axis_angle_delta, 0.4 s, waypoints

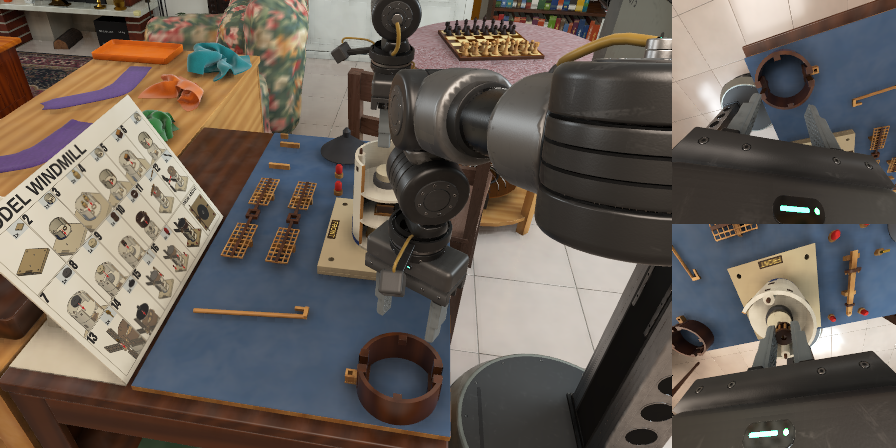R 479 6 239, 1 -1 -100, 1 -100 1, 20. L 413 345 164, 0 0 -100, 87 -49 0, 62. Base. Camera 432 808 661, 13 -78 -61, -99 -17 1

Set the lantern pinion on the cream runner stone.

right position: -1.1 1.1 -1.6; rotation: 0.51 0.86 0.10 0.3; gripper: 0.0
left position: 0.1 -0.1 0.0; rotation: 0.65 0.74 0.18 0.1
base: 0.0 0.0 0.0
